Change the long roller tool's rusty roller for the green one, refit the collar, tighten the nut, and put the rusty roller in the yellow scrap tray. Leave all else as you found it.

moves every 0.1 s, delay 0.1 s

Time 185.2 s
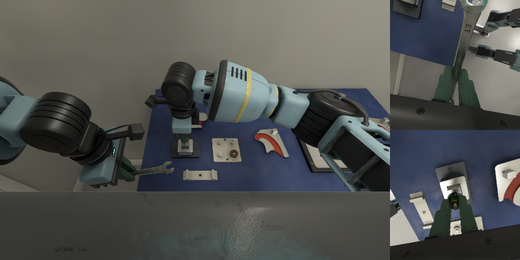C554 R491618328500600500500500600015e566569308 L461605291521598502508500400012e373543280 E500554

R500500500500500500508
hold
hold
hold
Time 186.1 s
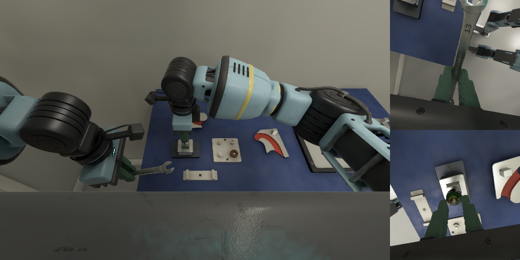C554 R493613328500600500500500600023e567567309 L461605291521598502508500400012e373543280 E500554

R514487501
R519491502
R521495502
R523498503
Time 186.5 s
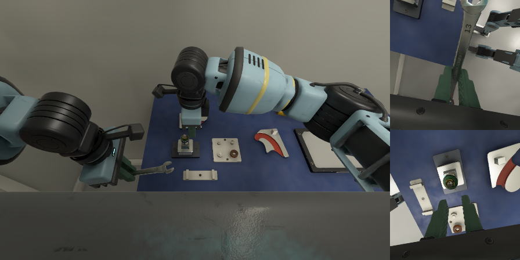C554 R500609329500600500500500600023e574565308 L461605291521598502508500400012e373543280 E500554

R525502504499499500500
R527505503
R527507503
R527508504
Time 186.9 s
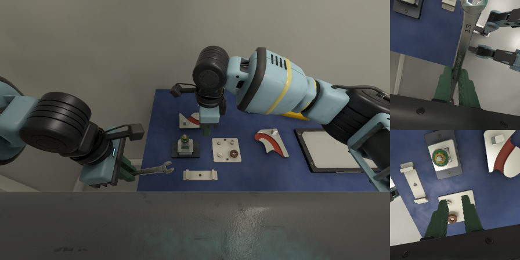C554 R513611331500600500499500600023e584566306 L461605291521598502508500400012e373543280 E500554

R526508504
R525509504
R524511504
R522512504
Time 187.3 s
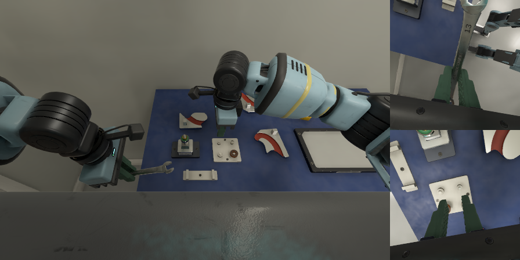C554 R523616333500600500499500600023e593568303 L461605291521598502508500400012e373543280 E500554

R520514504
R519516505
R516517504e512502493
R513517502
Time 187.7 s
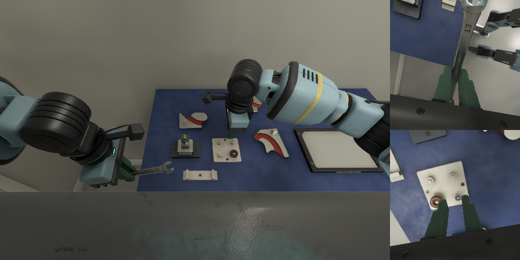C554 R530622334500600500499500600023e599569299 L461605291521598502508500400012e373543280 E500554

R509517502
R505518502
R502516502
R501514500
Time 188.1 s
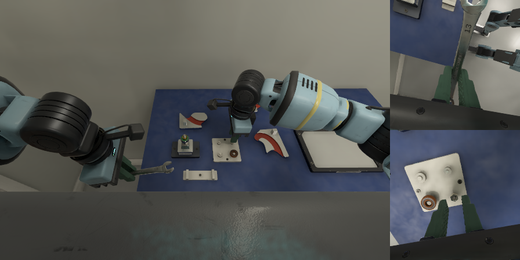C554 R533629335500600499499501600023e600572298 L461605292521598502508500400012e373543280 E500554

R500508500
hold
hold
R500502499
R500503498
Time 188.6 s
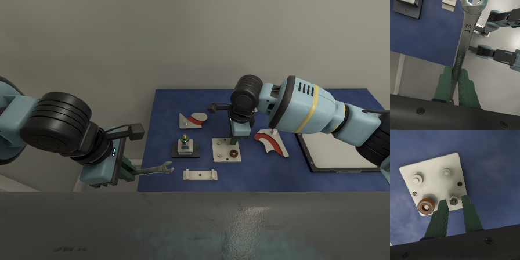C554 R533631335500600500499500600023e600573297 L461605292521598502508500400012e373543280 E500554

R501504498
R501503499
R501503499
R501503500
